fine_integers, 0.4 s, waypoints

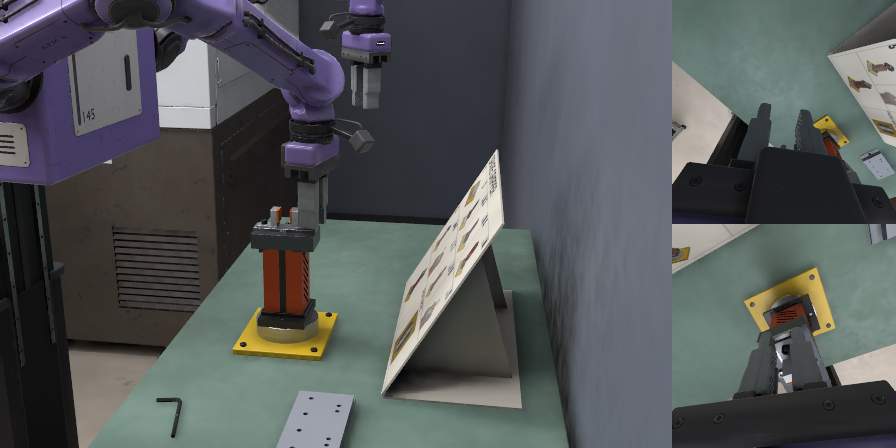R 461 12 203, 0 0 -100, -11 -99 0, 18. L 459 337 331, 0 0 -100, 72 -69 0, 28. Base. Camera 838 -1147 593, -27 91 -31, 96 28 0
46111,1215,20338,-31361,1791,56,1823,45864,33741,33127,28865,12343,-43,2809,0,0,0

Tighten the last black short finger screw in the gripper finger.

46330,1190,20922,-31367,1804,54,1334,45866,33777,33112,28873,12302,-51,2809,-39,0,-1
